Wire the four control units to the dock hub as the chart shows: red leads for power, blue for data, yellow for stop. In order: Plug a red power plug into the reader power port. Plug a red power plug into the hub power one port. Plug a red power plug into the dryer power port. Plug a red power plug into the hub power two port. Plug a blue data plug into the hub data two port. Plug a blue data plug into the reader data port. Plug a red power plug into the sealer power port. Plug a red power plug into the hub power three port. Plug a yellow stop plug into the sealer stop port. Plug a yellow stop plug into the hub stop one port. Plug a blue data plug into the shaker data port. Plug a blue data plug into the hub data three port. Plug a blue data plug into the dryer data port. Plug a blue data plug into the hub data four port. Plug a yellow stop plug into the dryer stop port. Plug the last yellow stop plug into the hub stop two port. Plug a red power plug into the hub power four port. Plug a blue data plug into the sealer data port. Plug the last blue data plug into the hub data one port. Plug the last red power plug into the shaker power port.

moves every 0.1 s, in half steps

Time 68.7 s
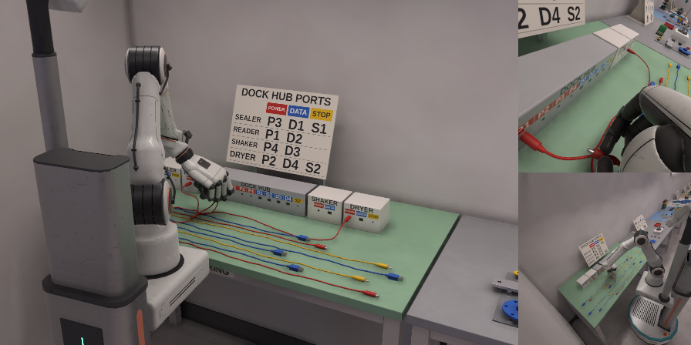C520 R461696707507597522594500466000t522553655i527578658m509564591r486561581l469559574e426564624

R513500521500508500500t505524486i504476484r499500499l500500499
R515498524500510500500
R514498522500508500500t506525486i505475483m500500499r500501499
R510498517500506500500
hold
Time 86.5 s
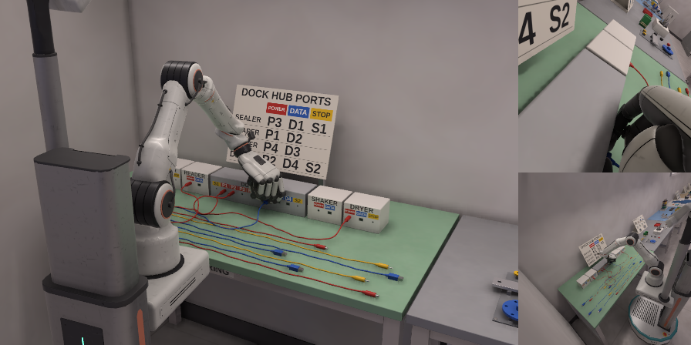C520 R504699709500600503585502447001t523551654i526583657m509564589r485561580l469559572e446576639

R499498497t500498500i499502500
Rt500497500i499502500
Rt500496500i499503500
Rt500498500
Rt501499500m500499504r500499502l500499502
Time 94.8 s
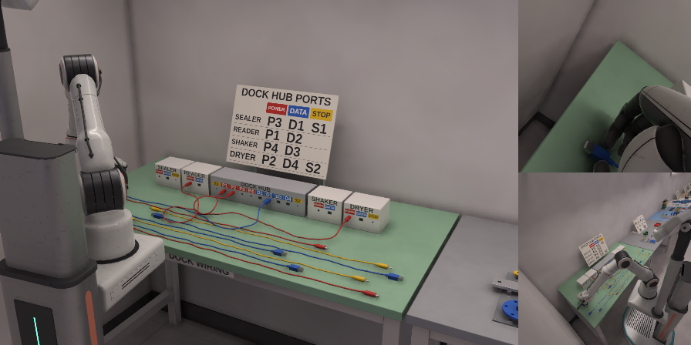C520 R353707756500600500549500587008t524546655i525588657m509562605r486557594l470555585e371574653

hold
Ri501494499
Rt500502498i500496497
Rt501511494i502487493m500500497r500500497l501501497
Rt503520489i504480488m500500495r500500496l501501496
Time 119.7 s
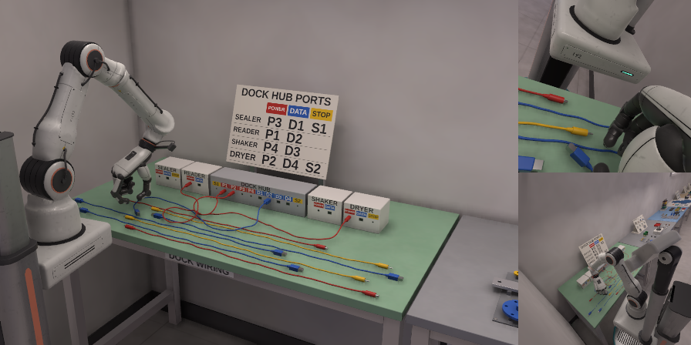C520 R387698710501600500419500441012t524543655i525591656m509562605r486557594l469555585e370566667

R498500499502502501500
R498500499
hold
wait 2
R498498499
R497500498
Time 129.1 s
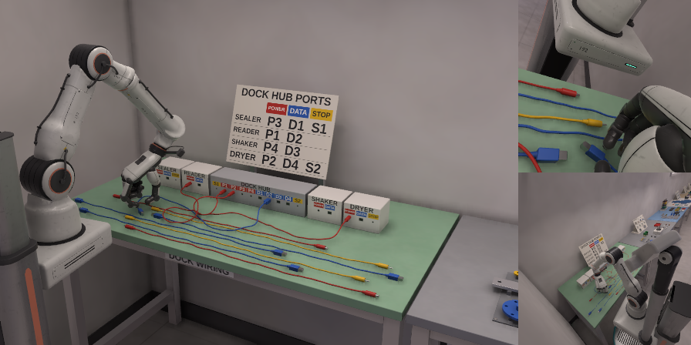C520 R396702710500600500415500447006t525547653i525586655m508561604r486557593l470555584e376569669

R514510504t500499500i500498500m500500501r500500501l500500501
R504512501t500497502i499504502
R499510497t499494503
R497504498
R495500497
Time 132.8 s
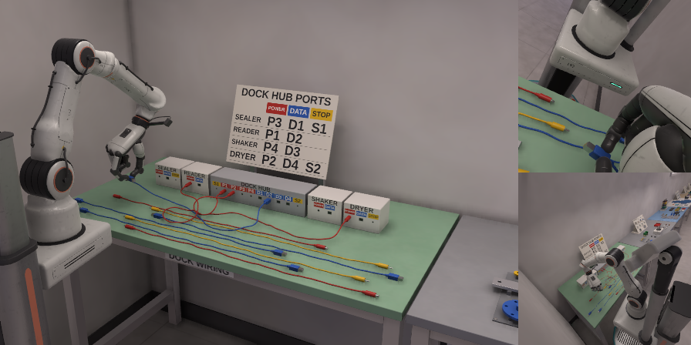C520 R382678721500600501433501426000t524551654i526580656m509564589r486560580l469559573e364564666

R462432546500478500500r500502499
R459432550499478502500
R456432555497478501500
R456434555498480499500
R455436552500480500500
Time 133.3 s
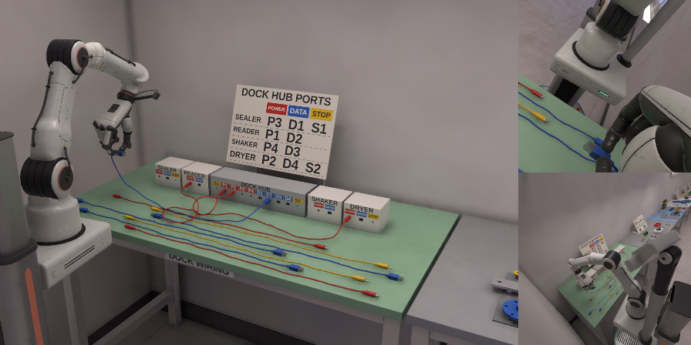C520 R372662734500600500448500415000t524551654i526580656m509564589r486561579l469559572e358565671

R460444545500482500500
R468456536500486500500
R478470526500490500500
R488482514
hold
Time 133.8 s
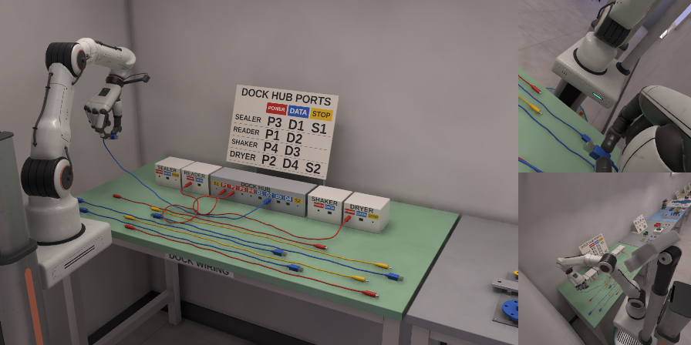C520 R363649744500600500460500409000t524551654i526580656m509564589r486561579l469559572e355568676

R501498498
hold
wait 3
R502498497
R503498495
hold
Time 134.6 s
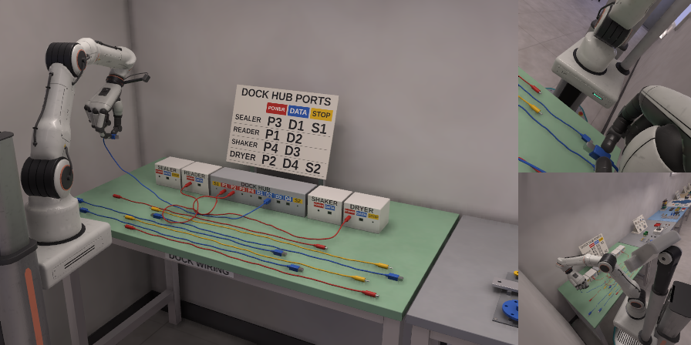C520 R363649744500600500459500409000t524551654i526580656m509564589r486561579l469559572e355568676

hold
hold
R499510494
R498524489
R497544483500502500500
R497558479500504500500
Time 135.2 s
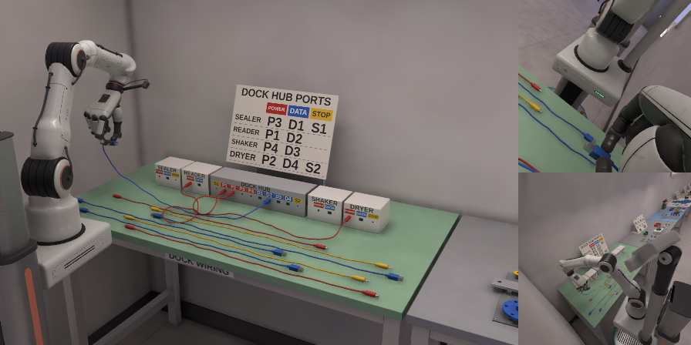C520 R363657742500600500458500409000t524551654i526580656m509564589r486561579l469559572e355568676

R495572475502506501500
R495582472502506501500
R498582470502506501500
R503578466502506501500
R513572463504508501500
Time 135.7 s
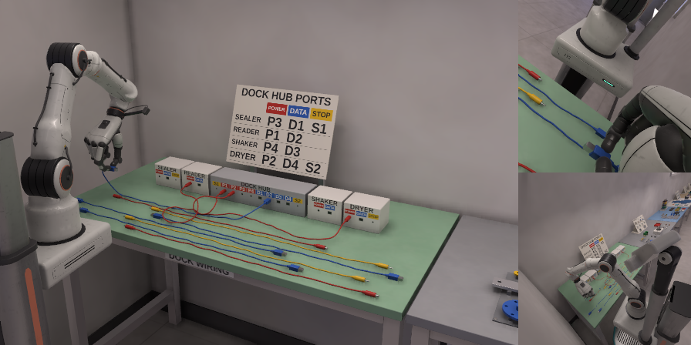C520 R363679735501600500453500412000t524551654i526580656m509564589r486561579l469559572e356568676

R523568462506508499500
R531562461506508499500
R535558459506510499500
R538552461507510497500
R539548464507508497500
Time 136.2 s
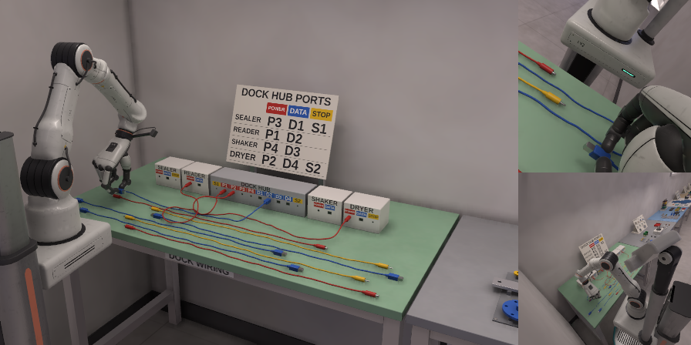C520 R371695726503600504446505416000t524551654i526580656m509564589r486561579l469559572e360568675

R540538466507506497500
R540530469507504497500
R537524474505504496500
R532520478504502498500
R527516482
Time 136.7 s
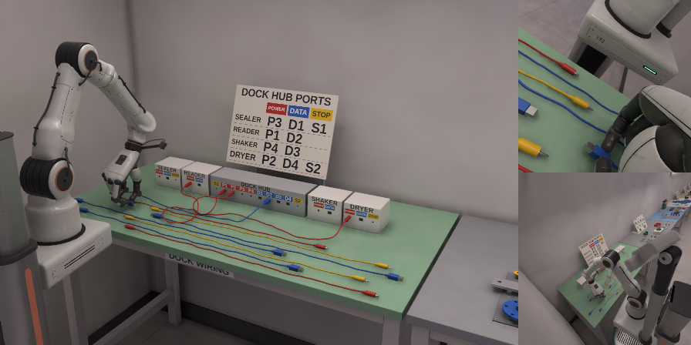C520 R381704719505600508443510419000t524551654i526580656m509564589r486561579l469559572e364567672

R521512487501502498500
R513508492
R506504494
hold
hold
hold
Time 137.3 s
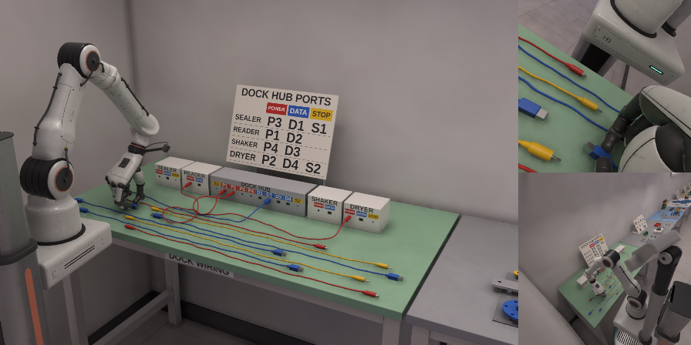C520 R384706717506599509442511419000t524551654i526580656m509564589r486561579l469559572e366568673

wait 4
Rt502512494i502489494
Rt500499500i500499500
Ri500501500
Rt500498500i500502500
Rt500498500i500502500
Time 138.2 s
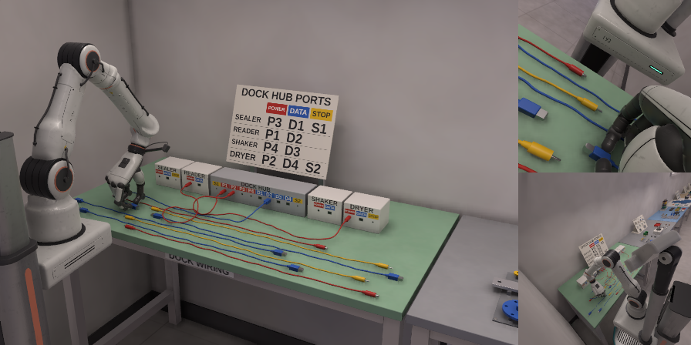C520 R384706717506599509442511419002t524549654i526582657m509564589r486561579l469559572e366568673

Rt500497500i499502500
Rt500495500i499506500m500499506r500498505l501498504
Rt500497501m500499508l500498505
Rm500500508r500497509l501497505
Rm500500508r500499506l501499506
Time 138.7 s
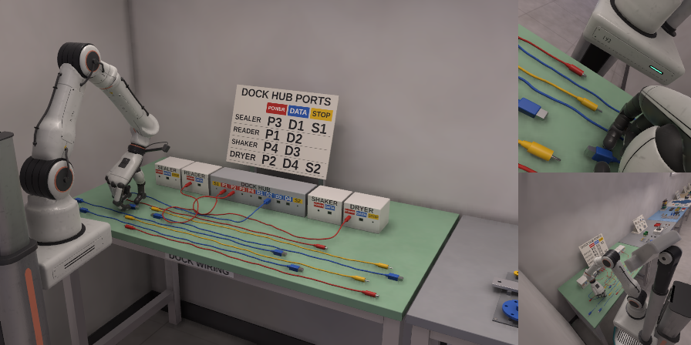C520 R384706717506599509442511419010t524545655i525588657m509563597r486559585l469556577e366568673

Rm500500503r500500505l501499505
Rm500500503r500500503l500500505
Rm500500503r500500503
R498498499
R500494500m500500503r500499502l501500501
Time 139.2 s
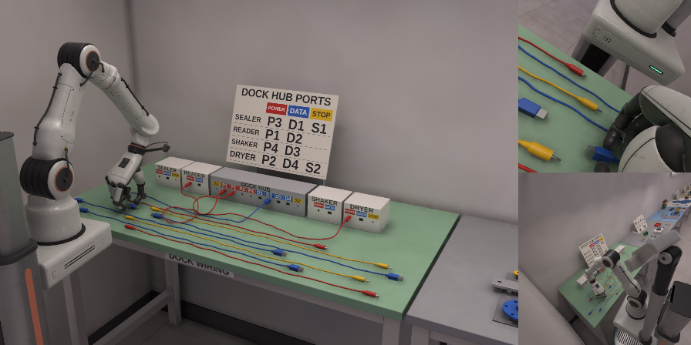C520 R384706718506599509442510419010t524545655i525588657m509563603r486558592l469556584e366568673

R500488500497500501500m500499502
R499480502495500504500
R494474506494502506500
R490470508491506506500
R487472513492508504500
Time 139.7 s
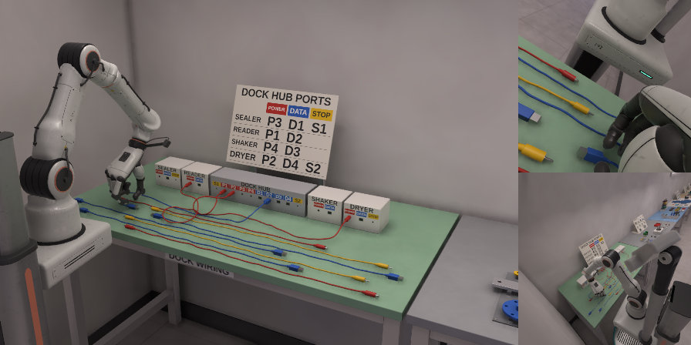C520 R383700719503600504440505420009t524545655i525588657m509562605r486557593l470555584e366568673

R487476513494508506500
R487484508495506504500
R493490503
R497496501
hold
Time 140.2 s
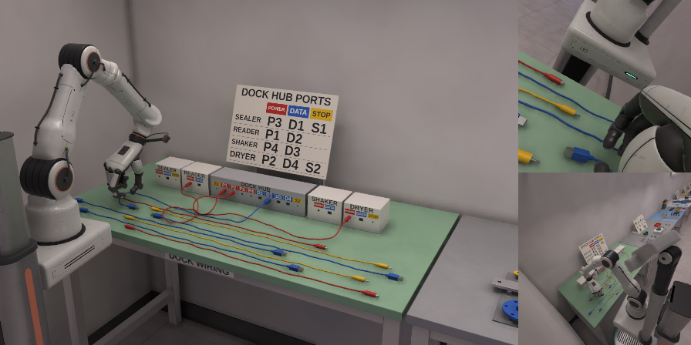C520 R380697721500600500437501422009t524545655i525588657m509562605r486557593l470555584e366569674

hold
R502500497499496502500t500502499i500498499
R503502495496492502500t501507497i501493497m500500497r500500498l500500498
R506508494494484506500t500502499i500498499m499500500r499500500l500500501
R509512494490476508500t501507498i501494498m500500498r500500498l500500498
R512514493488472507500t500498502i500502502m500500502r500500501l500500501
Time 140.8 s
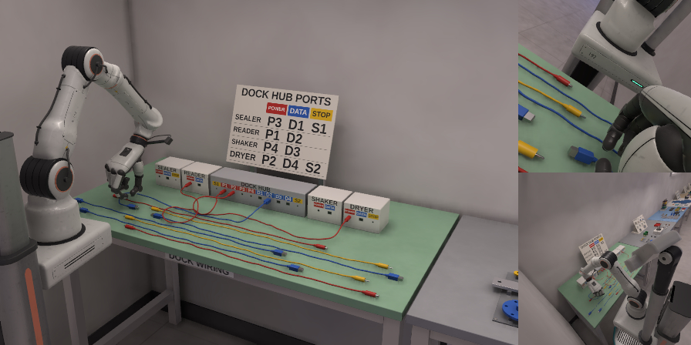C520 R381698720496600496447494416002t524550653i526584655m509561604r486557593l470555584e367572678

R510518492489472505500t500501500i500497500m500501500r500500499l500500499
R507518493491478503500t499496502i499503502m500501502r500500502l501500501
R506518494494486501500t500498501
R502512497497494501500
R499508497
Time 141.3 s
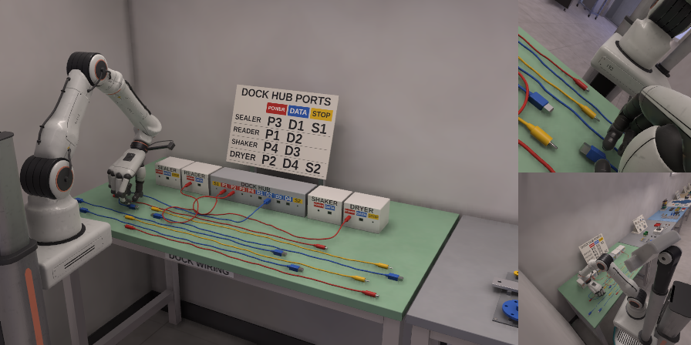C520 R383703718494599488462487408005t524548655i525586657m509562605r486557594l470555584e368577685

hold
hold
R501498498
hold
hold
R499502497
